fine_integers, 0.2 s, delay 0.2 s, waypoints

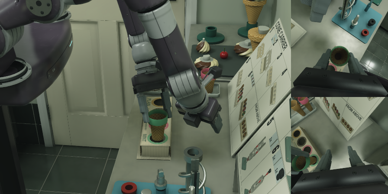R 542 -104 144, 27 50 -82, 88 -48 0, 52. L 407 -37 117, 23 -52 -82, -92 -40 0, 55. Base. Camera 491 -1043 777, -10 85 -51, 99 10 -3
54198,-10421,14375,-23530,-13885,-7386,5223,40677,-3718,11662,22796,-14977,7097,5516,0,0,0

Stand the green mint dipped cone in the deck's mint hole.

54200,-10357,14377,-23535,-13984,-7312,5223,40693,-3627,7764,22888,-14849,7178,5261,33,-39,2
